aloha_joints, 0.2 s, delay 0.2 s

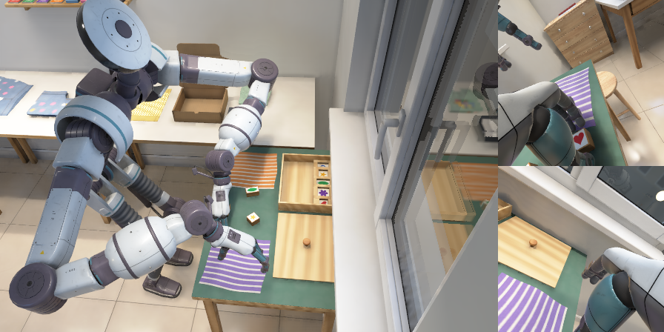R joints 41 75 -16 129 -128 71 -135, 603 -380 159, 0 0 -100, 100 0 0, 119, tips 21 -13 152, 30 130 154, 6 130 155. L joints 106 25 -107 125 43 -50 44, 455 -162 30, 0 1 -100, -33 95 1, 48, tips 21 -24 153, 30 -92 154, 6 -92 154. Torso joints 434. Camera 837 -1026 1270, -20 68 -71, 97 23 -5
[1.843, 0.429, -1.866, 2.178, 0.751, -0.867, 0.777, 0.40, 0.021, -0.024, 0.153, 0.030, -0.092, 0.154, 0.006, -0.092, 0.154, 0.716, 1.301, -0.280, 2.254, -2.242, 1.231, -2.358, 1.00, 0.021, -0.013, 0.152, 0.030, 0.130, 0.154, 0.006, 0.130, 0.155, 0.434]

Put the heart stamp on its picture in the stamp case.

[1.830, 0.433, -1.866, 2.179, 0.725, -0.865, 0.781, 0.41, 0.022, -0.023, 0.153, 0.030, -0.092, 0.154, 0.006, -0.092, 0.154, 0.716, 1.300, -0.280, 2.254, -2.242, 1.232, -2.358, 1.00, 0.021, -0.013, 0.152, 0.030, 0.130, 0.154, 0.006, 0.130, 0.155, 0.434]
